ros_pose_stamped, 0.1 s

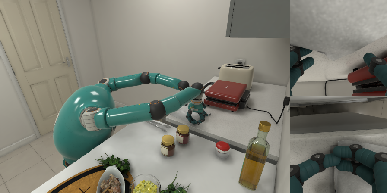R 659 -154 12, 0 1 -100, -70 71 1, 0, tips 0 -6 130, 12 1 131, -12 3 132. L 766 -52 29, 60 -13 -79, 36 92 12, 78, tips 0 48 146, 12 -47 146, -12 -47 147. Camera 304 -970 614, 6 90 -43, 99 -10 -7
right_pose: {position: {x: 0.6588, y: -0.1542, z: 0.0117}, orientation: {x: -0.380, y: 0.925, z: 0.006, w: 0.003}}
right_gripper: {position: 0.0000}
right_thumb: {thumb_x: 0.0000, thumb_y: -0.0061, thumb_z: 0.1303}
right_index: {index_x: 0.0115, index_y: 0.0007, index_z: 0.1307}
right_middle: {middle_x: -0.0115, middle_y: 0.0031, middle_z: 0.1319}
left_pose: {position: {x: 0.7664, y: -0.0525, z: 0.0288}, orientation: {x: 0.195, y: 0.925, z: -0.002, w: 0.327}}
left_gripper: {position: 0.0779}
left_thumb: {thumb_x: 0.0000, thumb_y: 0.0481, thumb_z: 0.1459}
left_index: {index_x: 0.0115, index_y: -0.0472, index_z: 0.1465}
left_middle: {middle_x: -0.0115, middle_y: -0.0465, middle_z: 0.1469}

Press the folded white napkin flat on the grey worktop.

right_pose: {position: {x: 0.6591, y: -0.1541, z: 0.0115}, orientation: {x: -0.380, y: 0.925, z: 0.006, w: 0.003}}
right_gripper: {position: 0.0072}
right_thumb: {thumb_x: 0.0000, thumb_y: -0.0142, thumb_z: 0.1297}
right_index: {index_x: 0.0115, index_y: 0.0129, index_z: 0.1306}
right_middle: {middle_x: -0.0115, middle_y: 0.0131, middle_z: 0.1307}
left_pose: {position: {x: 0.7666, y: -0.0528, z: 0.0278}, orientation: {x: 0.195, y: 0.925, z: -0.001, w: 0.327}}
left_gripper: {position: 0.0786}
left_thumb: {thumb_x: 0.0000, thumb_y: 0.0479, thumb_z: 0.1459}
left_index: {index_x: 0.0115, index_y: -0.0491, index_z: 0.1467}
left_middle: {middle_x: -0.0115, middle_y: -0.0469, middle_z: 0.1469}
